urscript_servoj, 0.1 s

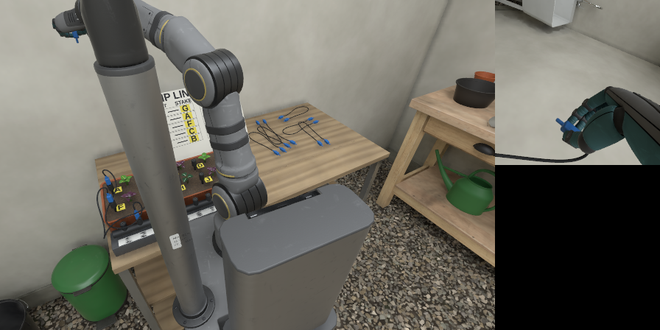R joints -16 6 9 73 31 32 -103, 549 268 1379, 91 5 -42, -2 100 9, 8, tips 13 29 104, 18 49 105, 3 50 105. Torso joints 591. Base. Camera -334 156 1544, 71 -32 -63, -40 -91 0
servoj([-0.2871, 0.1057, 0.1601, 1.2774, 0.5333, 0.5571, -1.7944])
rq_move(230)
set_thumb([0.013, 0.029, 0.104])
set_index([0.018, 0.049, 0.105])
set_middle([0.003, 0.050, 0.105])
set_torso([0.591])
set_base([0.000, 0.000, 0.0000])

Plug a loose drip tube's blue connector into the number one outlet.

servoj([-0.2555, 0.0998, 0.1891, 1.2000, 0.6291, 0.5588, -2.0340])
rq_move(255)
set_thumb([0.015, 0.043, 0.099])
set_index([0.017, 0.039, 0.101])
set_middle([0.003, 0.044, 0.102])
